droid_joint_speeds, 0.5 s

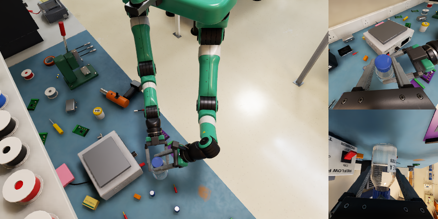R joints -42 46 44 -2 -25 2, 519 265 69, 68 60 -43, -66 75 0, 69. L joints 29 45 71 -124 100 -65, 520 265 135, 48 -67 -57, -81 -58 0, 46. Torso joints 257. Base. Camera 722 528 1020, -41 -37 -84, -57 82 -8

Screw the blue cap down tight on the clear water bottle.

[0.00, 0.00, 0.00, 0.00, 0.00, 0.00, 0.26, 0.00, 0.36, -0.77, 0.00, 0.05, -0.55, 0.49, 0.000, 0.000, 0.000, 0.000]
